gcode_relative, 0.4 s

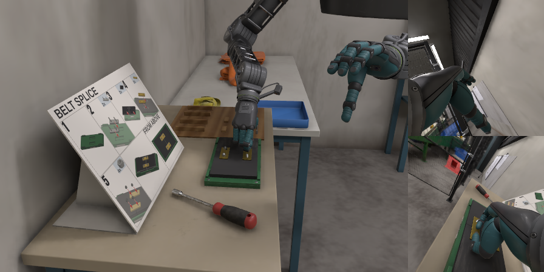R 432 -41 24, 6 6 -100, 76 65 8, 5, tips 17 33 106, 18 61 108, 7 44 73, -10 40 65. L 539 324 299, 79 22 -57, -55 -15 -82, 96, tips 15 12 123, 21 -106 124, 4 -106 125, -13 -107 122. Base. Camera 1045 697 479, -49 -78 -39, -84 54 -2

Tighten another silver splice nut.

T1 G91 G1 X-0.4 Y-0.1 Z-1.0 A-2.6 B-1.6 C30.4 S4.8
T1 M100 (middle) 0.0 -0.5 1.0
